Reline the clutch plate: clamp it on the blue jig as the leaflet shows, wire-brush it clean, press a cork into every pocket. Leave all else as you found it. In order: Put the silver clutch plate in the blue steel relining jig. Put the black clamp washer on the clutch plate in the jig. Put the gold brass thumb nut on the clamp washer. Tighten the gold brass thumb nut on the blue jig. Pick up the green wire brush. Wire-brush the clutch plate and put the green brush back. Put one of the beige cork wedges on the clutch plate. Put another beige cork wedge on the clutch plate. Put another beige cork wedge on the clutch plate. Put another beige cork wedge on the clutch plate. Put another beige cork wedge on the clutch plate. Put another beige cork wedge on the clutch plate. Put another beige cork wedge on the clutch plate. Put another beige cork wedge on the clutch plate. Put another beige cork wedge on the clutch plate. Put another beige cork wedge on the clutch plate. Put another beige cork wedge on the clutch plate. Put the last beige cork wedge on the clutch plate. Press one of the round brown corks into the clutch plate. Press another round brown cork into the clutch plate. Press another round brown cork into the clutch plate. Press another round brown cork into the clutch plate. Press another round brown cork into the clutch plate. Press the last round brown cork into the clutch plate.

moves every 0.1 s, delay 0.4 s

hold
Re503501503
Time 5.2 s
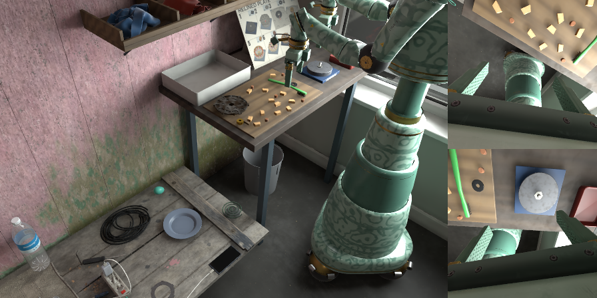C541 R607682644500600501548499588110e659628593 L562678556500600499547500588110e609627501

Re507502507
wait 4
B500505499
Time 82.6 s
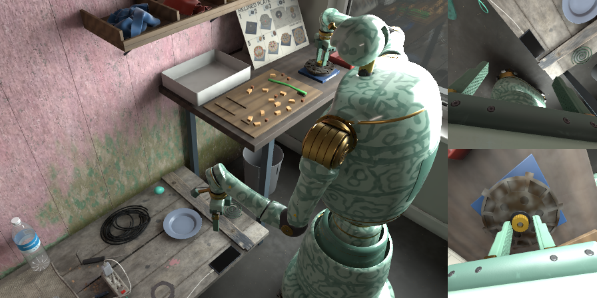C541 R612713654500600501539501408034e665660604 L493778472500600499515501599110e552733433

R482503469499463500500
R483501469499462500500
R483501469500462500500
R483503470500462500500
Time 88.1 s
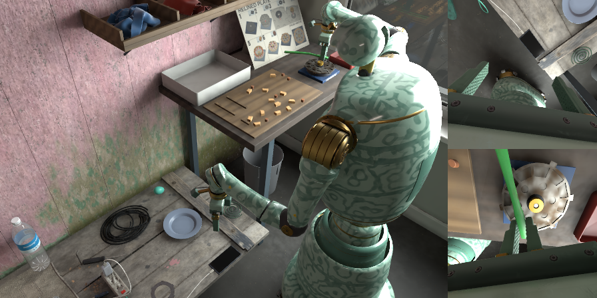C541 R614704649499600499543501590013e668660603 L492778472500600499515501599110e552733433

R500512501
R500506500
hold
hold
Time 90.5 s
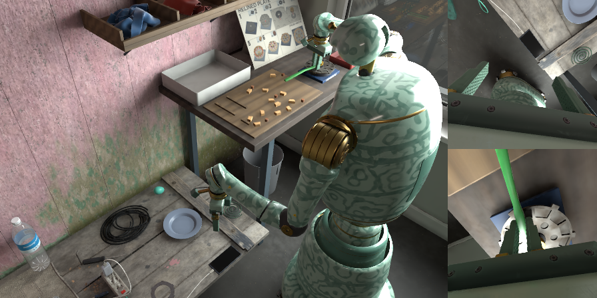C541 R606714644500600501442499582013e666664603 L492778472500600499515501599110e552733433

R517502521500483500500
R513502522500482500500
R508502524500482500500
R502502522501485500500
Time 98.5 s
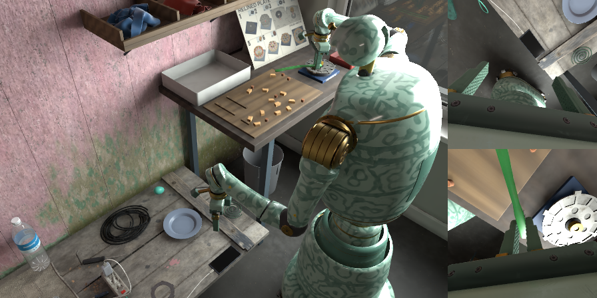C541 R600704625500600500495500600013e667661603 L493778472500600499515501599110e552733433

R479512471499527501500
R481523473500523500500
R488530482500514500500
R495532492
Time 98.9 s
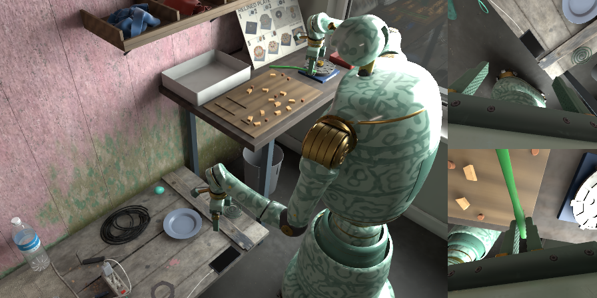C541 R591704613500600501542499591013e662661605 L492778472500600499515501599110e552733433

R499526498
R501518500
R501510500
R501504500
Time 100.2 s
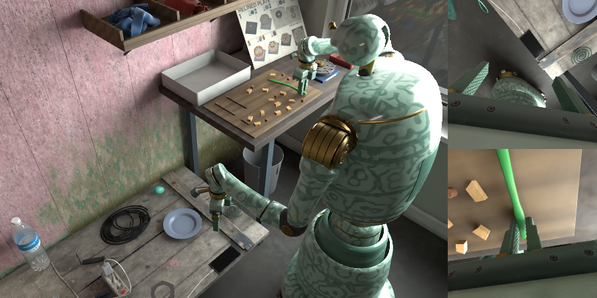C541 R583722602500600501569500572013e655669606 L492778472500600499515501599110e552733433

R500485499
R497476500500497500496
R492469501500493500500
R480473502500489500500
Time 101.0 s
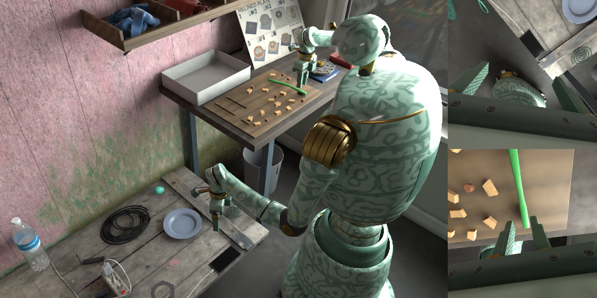C541 R580711603499600501564500577028e653666607 L493778472500600499515501599110e552733433

R488518501500497501500
R495513500
R499506500
hold
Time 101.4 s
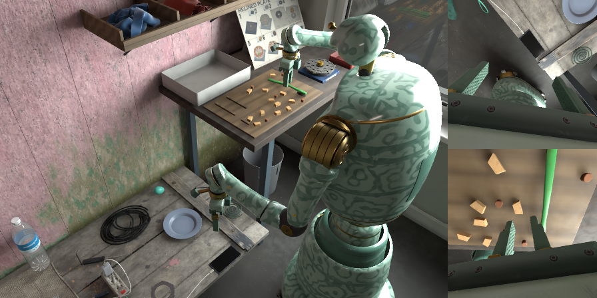C541 R564713603501600500549500587028e637668608 L492778472500600499515501599110e552733433

hold
R500505499501500500500
R500511499
R500512499
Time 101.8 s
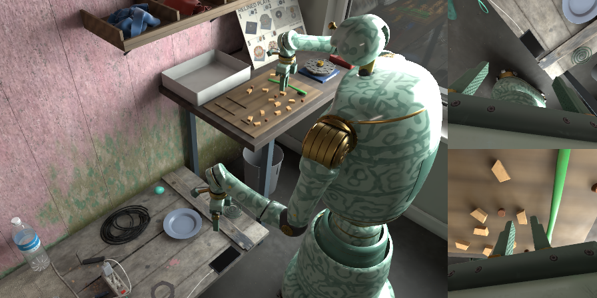C541 R562717604500600500548500588028e634672607 L492778472500600499515501599110e552733433

R500509500
R500506500
R500504500
hold
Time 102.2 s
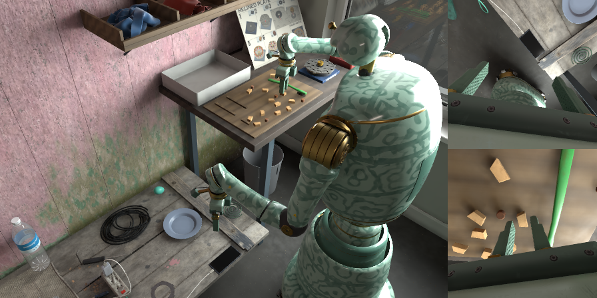C541 R562721603500600500548500588028e634673607 L492778472500600499515501599110e552733433

R500500499500500500480
hold
R501500500
hold
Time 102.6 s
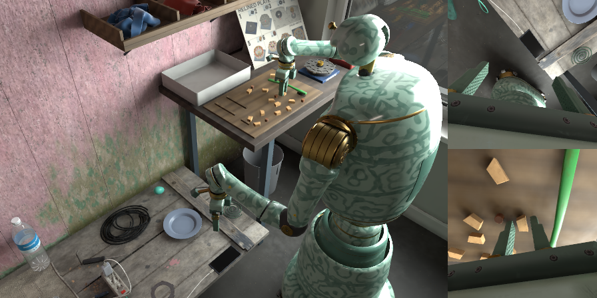C541 R562723604500600500548500588028e634675607 L492778472500600499515501599110e552733433

R501498500
R501489500
R502478501
R510471510500502500500
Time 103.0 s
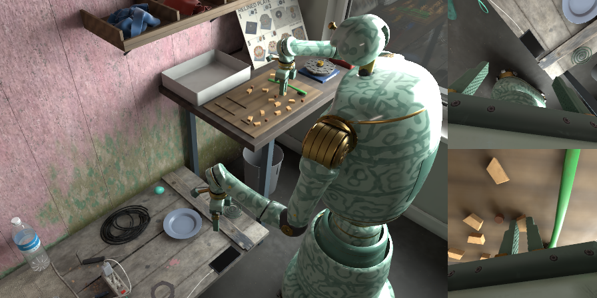C541 R562723604500600500548500588015e634675607 L492778472500600499515501599110e552733433

R520470520500504500500
R532480531500504500500
R540491540500505500500
R543496544500506500500
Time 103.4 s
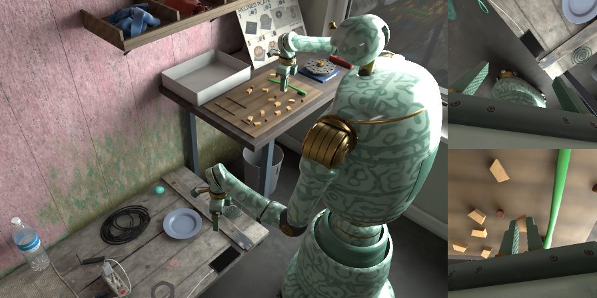C541 R563717604500600501548500588015e634672607 L492778472500600499515501599110e552733433

R544497545500507500500
R544497544500507500500
R544497544501507500500
R544497544501507499500
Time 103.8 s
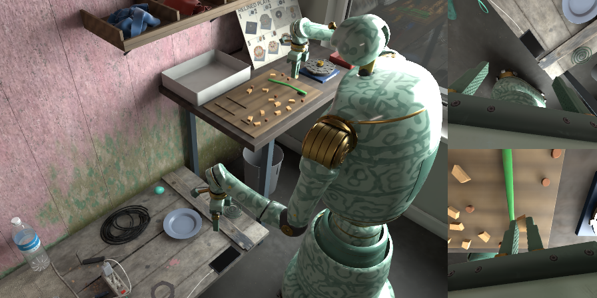C541 R578710620499600500555500584015e647666608 L493778472500600499515501599110e552733433

R543496544501506499500
R542497543501506500500
R540498541501506500500
R535503535501504499500
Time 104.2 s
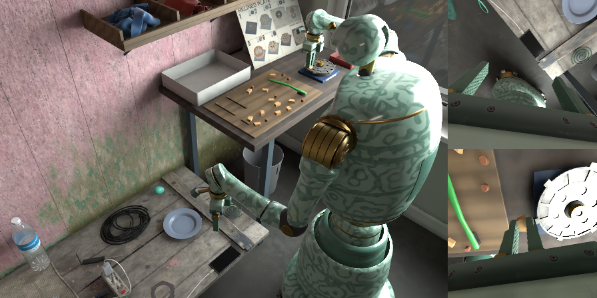C541 R597708640499600500563500577015e660663605 L493778472500600499515501599110e552733433

R527508527501503499500
R517514517
R508516508501501500500
R502510503
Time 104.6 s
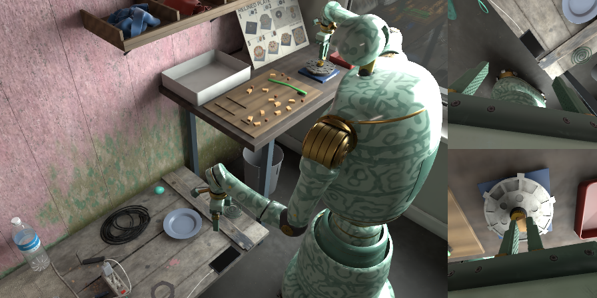C541 R616708658499600500570501572015e663662604 L493778472500600499515501599110e552733433

hold
hold
R500500499
hold
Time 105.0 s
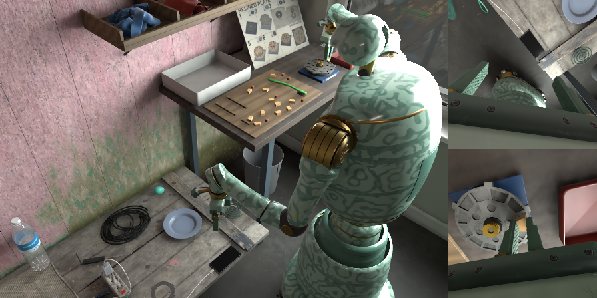C541 R622713665500600500572500570015e662663605 L493778472500600499515501599110e552733433

R501502499503500497500
R501504498505500495500
R501505498503500496500
R501504499
R499502501
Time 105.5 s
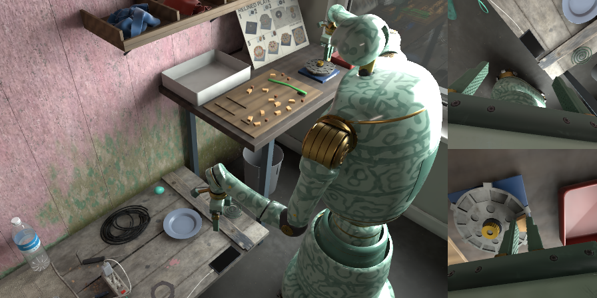C541 R622714665500600501572500570015e662663604 L493778472500600499515501599110e552733433

R498502501
R498501499499500501500
R499500498499500502500
R500502499497500503500
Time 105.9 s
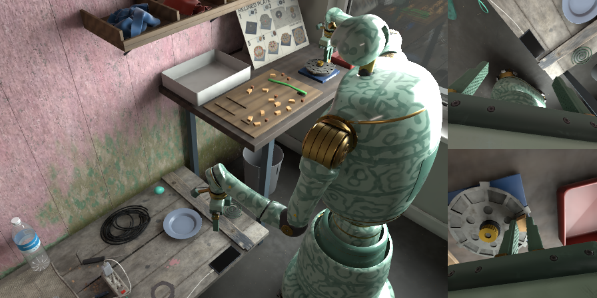C541 R623716665505600505572493570015e663663604 L492778472500600499515501599110e552733433

R500503500496500504500
R500503500498500503500
hold
R500502500
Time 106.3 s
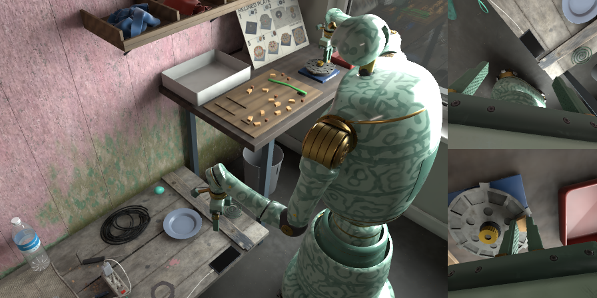C541 R622716665504600504572494570015e663664604 L493778472500600499515501599110e552733433

R500501500499500500500
hold
hold
R500501500500500500515
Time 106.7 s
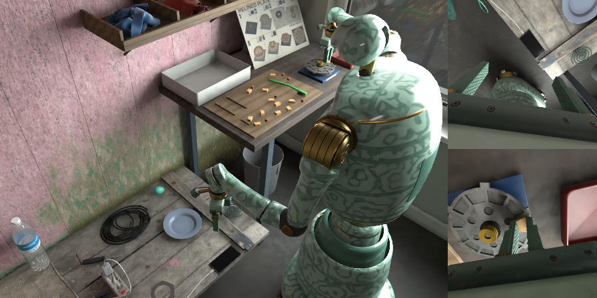C541 R622717665500600501572499570015e663664604 L493778472500600499515501599110e552733433

R500501500500500500510
R500499499
R499489498500499500500
R494480498500498500505
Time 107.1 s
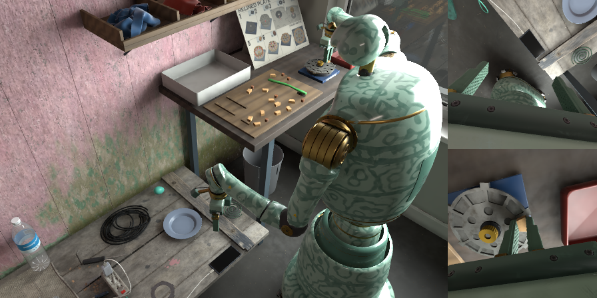C541 R622717665500600500572500570015e662664604 L492778472500600499515501599110e552733433

R482478494500495500500
R468482489500490500500
R455490485500486500500
R446499483500483500500
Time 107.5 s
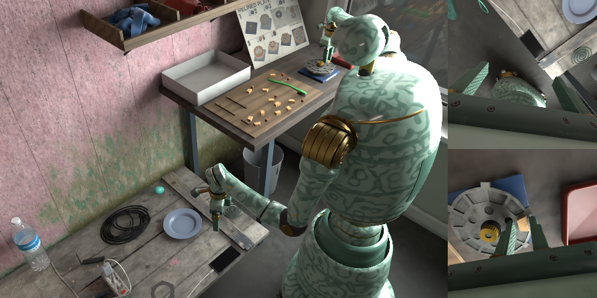C541 R622715664500600500571500570025e662664604 L493778472500600499515501599110e552733433

R443503482500481500500
R443503481500480500500
R443502481500480500500
R444502481500481500500
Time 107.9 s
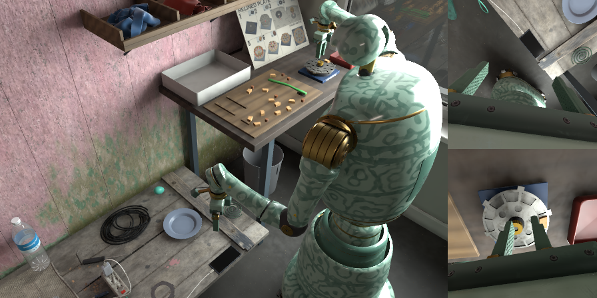C541 R609708660500600500561500579030e656664606 L493778472500600499515501599110e552733433

R445502482500482500500
R448503483500484501500
R457507485501487501500
R467512489501491501500
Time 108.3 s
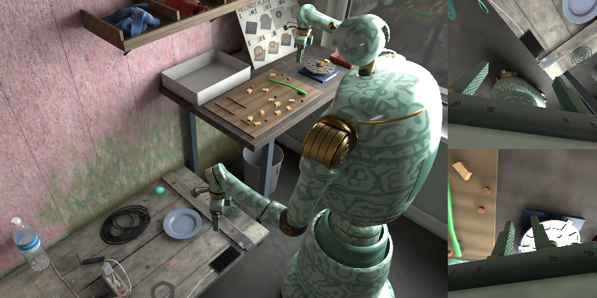C541 R583709652500600500534500594030e639667608 L493778472500600499515501599110e552733433

R480516493500495500500
R491516497500498500500
R497509499
hold
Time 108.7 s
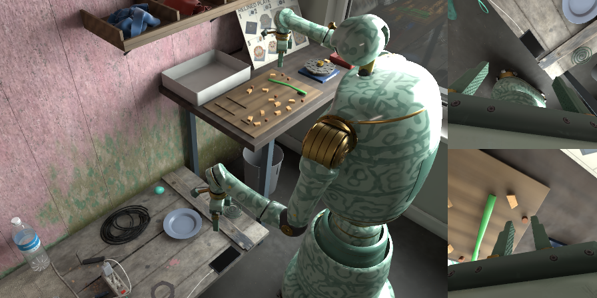C541 R561711645501600500510500599030e621669606 L492778472500600499515501599110e552733433

hold
R501500500
R501501500
R501505500500499500500
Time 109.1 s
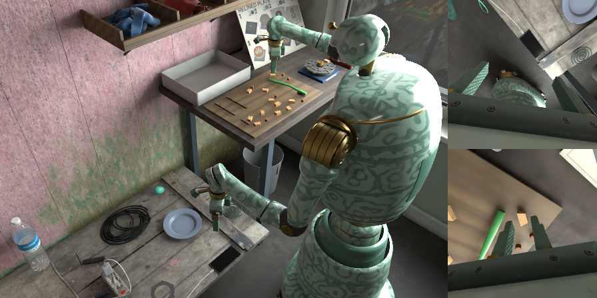C541 R555717643501600500505500600030e615671604 L492778472500600499515501599110e552733433

R502510500500498500500
R501511500
R500509500
R500506499
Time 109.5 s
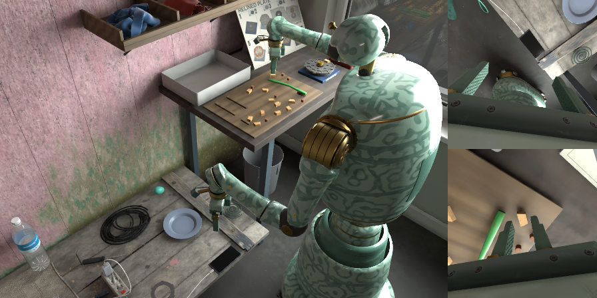C541 R555718643500600500505500600030e615672604 L492778472500600499515501599110e552733433

R501504499
hold
R500500500500500500478
hold
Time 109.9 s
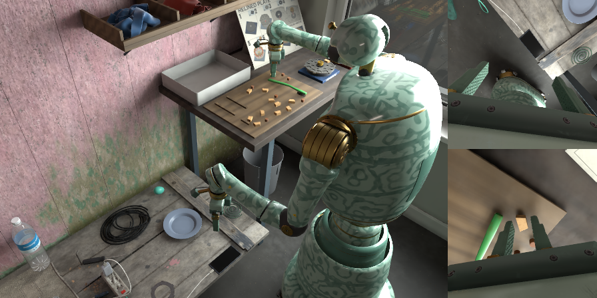C541 R555723643501600500504500600030e615674604 L492778472500600499515501599110e552733433

hold
hold
R501498500
R501489500
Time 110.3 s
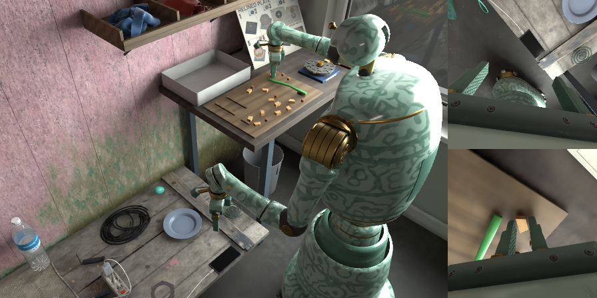C541 R555724643501600500504500600014e615674604 L492778472500600499515501599110e552733433

R503479500
R512472499500502500500
R524470499500504500500
R541478498499506500500
R555489498499507500500
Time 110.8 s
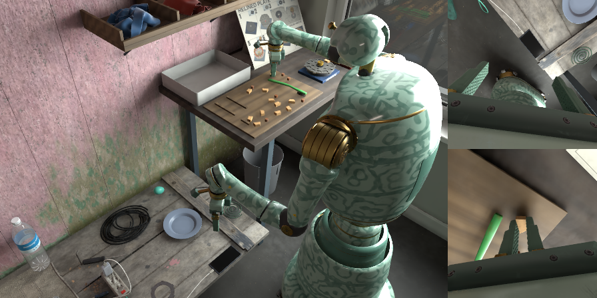C541 R555722643500600500504500600015e616674604 L492778472500600499515501599110e552733433

R560495498499507500500
R560496498499508500500
R559496497499508500500
R555497497498507499500
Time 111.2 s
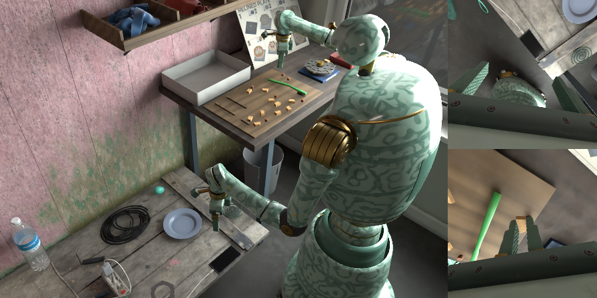C541 R565710643500600501509499600015e628669607 L492778472500600499515501599110e552733433

R547502498498506499500
R537508499499504500500
R523513499500502500500
R511515500
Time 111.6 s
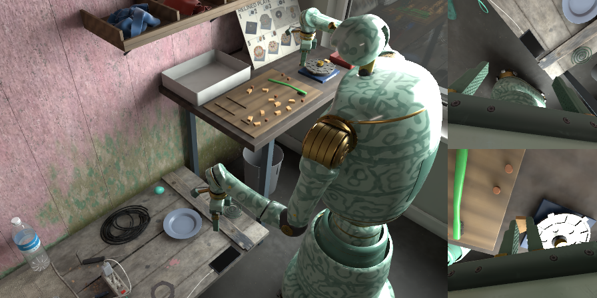C541 R591708642499600501521499598015e654666607 L492778472500600499515501599110e552733433

R504510500
hold
hold
hold
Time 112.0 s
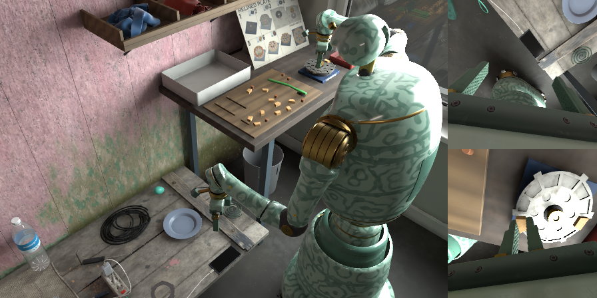C541 R608711641500600500527500596015e668662602 L493778472500600499515501599110e552733433

R501501499
R501502498500501500500
R501503499
R501504500
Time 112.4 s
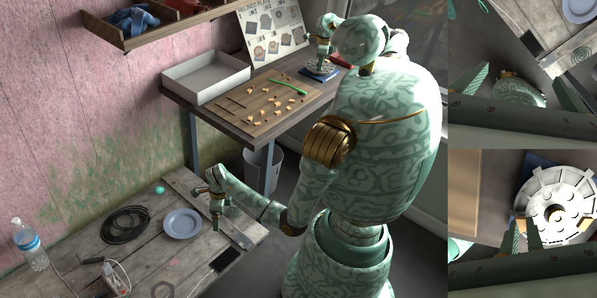C541 R609714641500600500527500596015e669662602 L493778472500600499515501599110e552733433

R499503500
R498501500
R499503500
R501504500
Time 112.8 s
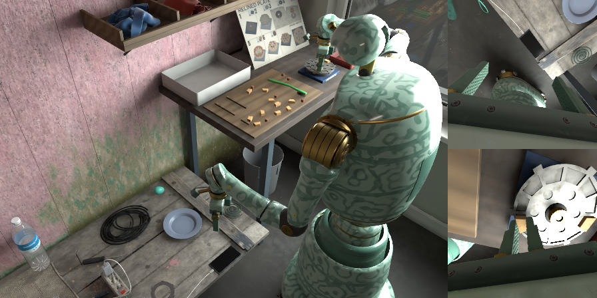C541 R609715641500600500528500596015e669662602 L493778472500600499515501599110e552733433

hold
hold
R501500500
R501499500
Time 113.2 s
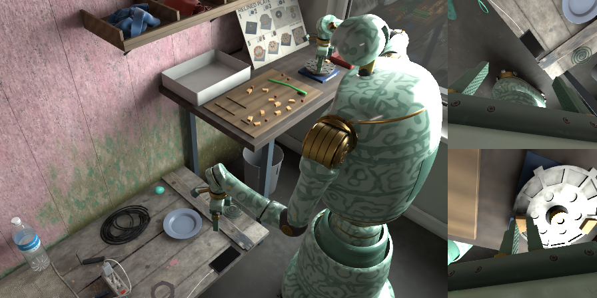C541 R608716641500600500528500596015e669662602 L492778472500600499515501599110e552733433

hold
hold
R500499499500500500514
R500499499500500500510
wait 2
R500494500
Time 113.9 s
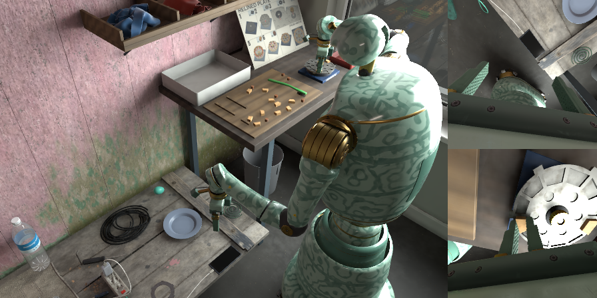C541 R609717641500600500528500596015e669662602 L492778472500600499515501599110e552733433

R498484499
R489479494500499500506
R475479488500498500500
R462486482
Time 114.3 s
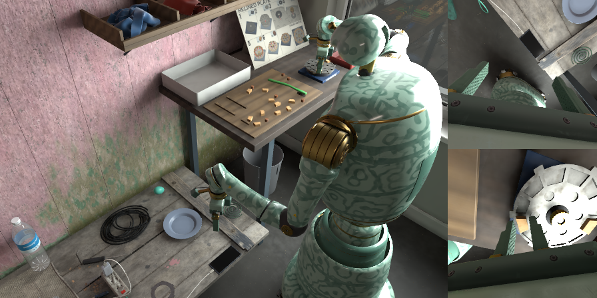C541 R609717641500600500528500596025e669662602 L492778472500600499515501599110e552733433

R452496477500498499500
R447502474500497499500
R445502474500496500500
R445502474500496501500
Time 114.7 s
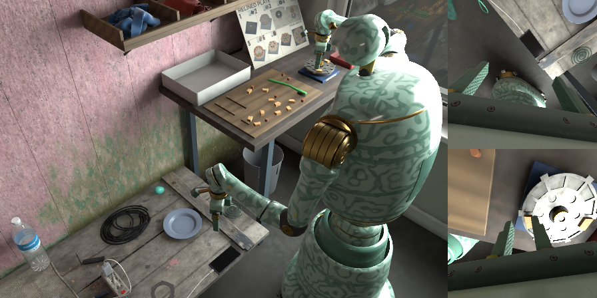C541 R603709639500600500526500596031e666662603 L493778472500600499515501599110e552733433

R445503473500497501500
R446503474500497500500
R448502475500497500500
R454505478500498501500
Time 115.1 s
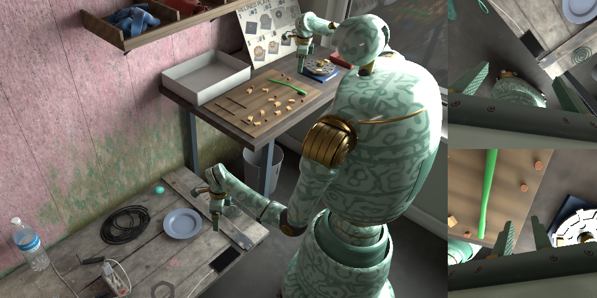C541 R580708628501600500522500597031e648667607 L492778472500600499515501599110e552733433

R463510482500498501500
R474514487
R486517493
R495513497
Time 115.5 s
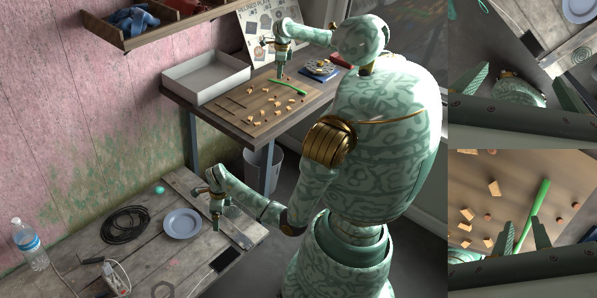C541 R556710616501600500518500598031e626669607 L492778472500600499515501599110e552733433

R500506499
hold
hold
hold
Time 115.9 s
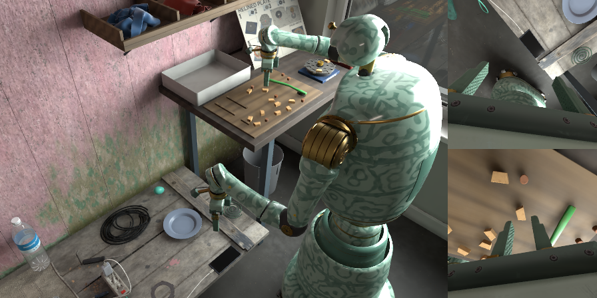C541 R544716610501600500516500599031e614673604 L492778472500600499515501599110e552733433

R499505500
R499511500
R499512500
R500509500
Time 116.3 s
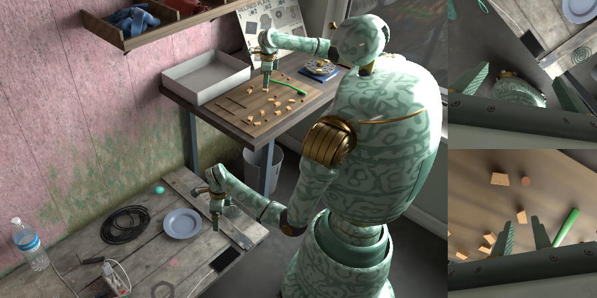C541 R543717610500600500516500599031e614674603 L492778472500600499515501599110e552733433

R501506499
R501504499
hold
R500500500500500500478
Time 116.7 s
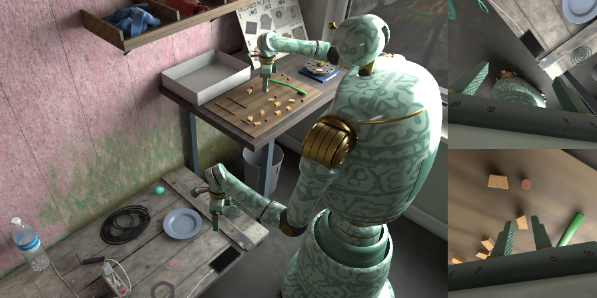C541 R543722610500600500516500599031e614676603 L492778472500600499515501599110e552733433

hold
hold
hold
R500498500
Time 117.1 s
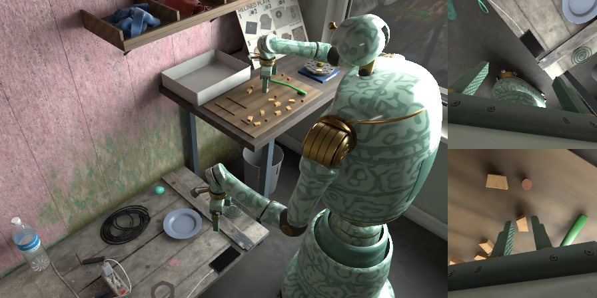C541 R543723610500600500516500599026e614677603 L492778472500600499515501599110e552733433

R501489500
R503479501
R510472507500501500500
R519471515
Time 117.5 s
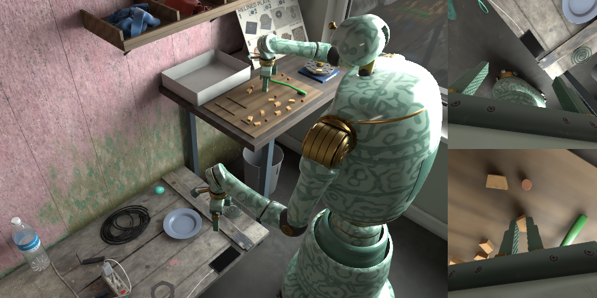C541 R543723610500600500516500599015e614677603 L492778472500600499515501599110e552733433

R532479525500501500500e527491508
R542490533500502500500e535497507
R547496536e538498506
R547498537500502499500
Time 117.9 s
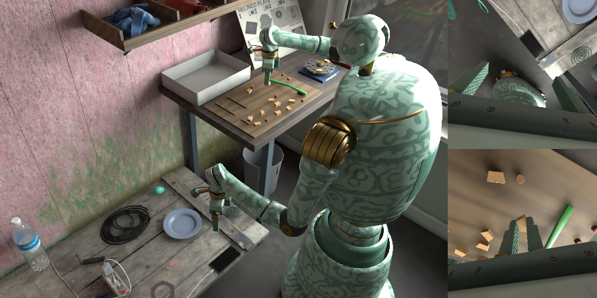C541 R546714612500600500517500599015e616673604 L492778472500600499515501599110e552733433

R546497537500503500500
R547497536500503500500
R547497536
R547497537501502499500
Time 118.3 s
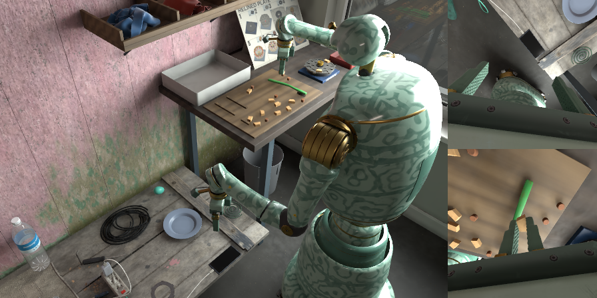C541 R564709627500600500519500598015e630670608 L493778472500600499515501599110e552733433

R547498537501503500500
R546497537500503500500
R545497535
R542499533501502500500
